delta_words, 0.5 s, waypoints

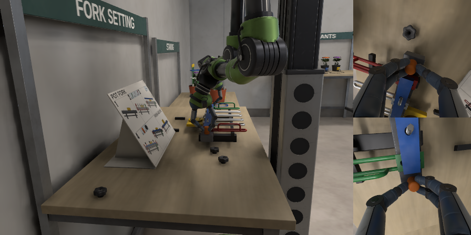R 197 309 1557, -17 99 3, -97 -17 16, 10, tips 0 -14 144, 12 14 146, -12 14 145. L 108 309 1047, 17 99 0, -99 17 -2, 10, tips 0 14 144, 12 -12 146, -12 -14 146. Base. Camera 396, -1 24 97, 100 4 0

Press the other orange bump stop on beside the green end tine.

R down 7 near 1 tipaway 0 close 10t500519491i500479490m500484493 L right 1 down 8 near 1 tipaway 0 close 10t500479490i500516493m500520491 B500500500
